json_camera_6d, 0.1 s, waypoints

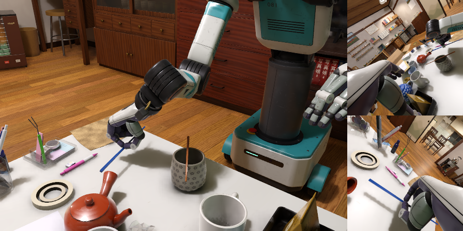R -123 84 732, -2 90 43, -90 -20 38, 0, tips 18 40 104, 20 53 102, 7 33 73, -8 29 66, -17 31 58. L 274 7 492, -28 90 34, 90 13 42, 93, tips 15 10 122, 21 -103 119, 4 -105 123, -13 -106 119, -28 -102 98. Camera 817, 1 -89 -45
{"right": {"position": [-0.123, 0.084, 0.732], "rotation": [-0.427, 0.377, -0.822, -0.904, -0.202, 0.378], "gripper": 0.000, "thumb": [0.018, 0.040, 0.104], "index": [0.020, 0.053, 0.102], "middle": [0.007, 0.033, 0.073], "ring": [-0.008, 0.029, 0.066], "little": [-0.017, 0.031, 0.058]}, "left": {"position": [0.274, 0.007, 0.492], "rotation": [-0.337, -0.423, 0.841, 0.897, 0.125, 0.423], "gripper": 0.093, "thumb": [0.015, 0.010, 0.122], "index": [0.021, -0.103, 0.119], "middle": [0.004, -0.105, 0.123], "ring": [-0.013, -0.106, 0.119], "little": [-0.028, -0.102, 0.098]}}

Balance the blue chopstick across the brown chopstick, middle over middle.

{"right": {"position": [-0.120, 0.071, 0.724], "rotation": [-0.387, 0.368, -0.845, -0.922, -0.185, 0.342], "gripper": 0.000, "thumb": [0.018, 0.042, 0.102], "index": [0.020, 0.050, 0.101], "middle": [0.007, 0.033, 0.073], "ring": [-0.008, 0.028, 0.065], "little": [-0.016, 0.031, 0.059]}, "left": {"position": [0.274, 0.007, 0.493], "rotation": [-0.337, -0.423, 0.841, 0.898, 0.125, 0.423], "gripper": 0.093, "thumb": [0.015, 0.010, 0.122], "index": [0.021, -0.103, 0.119], "middle": [0.004, -0.105, 0.123], "ring": [-0.013, -0.106, 0.119], "little": [-0.028, -0.102, 0.098]}}
